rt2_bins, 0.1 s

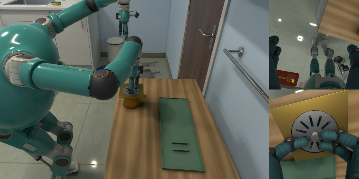R 500 -164 887, -1 1 -100, 39 92 0, 20, tips 0 -19 130, 12 20 131, -12 16 130. L 514 127 1048, 0 0 -100, 0 -100 0, 126, tips 0 75 145, 12 -74 147, -12 -74 147. Base. Camera 330 -944 1439, 18 80 -57, 98 -22 1

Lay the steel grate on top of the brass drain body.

0 128 128 131 128 128 128 211 128 128 128 128 128 128 128 128 128 128 128 128 128 128 128 0 128 128 128 128 128 128 128 128 128 128 128 128
